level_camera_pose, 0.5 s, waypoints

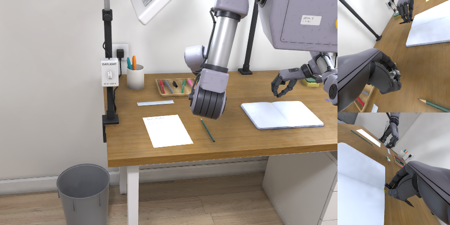R 521 686 1406, -31 95 7, -95 -31 8, 5, tips 15 36 125, 21 57 125, 5 56 125, -12 43 56, -28 40 51. L 193 661 1303, -1 100 0, -59 -1 -81, 32, tips 15 -22 124, 22 -66 125, 5 -71 125, -12 -41 61, -27 -39 55. Base. Camera 1479, 3 50 87, 100 -5 0
R630672602469595507405469508005t500500500i500500500m500500500r500500500l500500500 L548665576499600500441499419032t500500500i500500500m500500500r500500500l500500500 B500500500

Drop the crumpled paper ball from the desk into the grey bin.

R644672597501600507403499525000t501509498i500496499m500496498r500499501 L537662578500600500455500411017t500496499i500502499m500501499r500500501
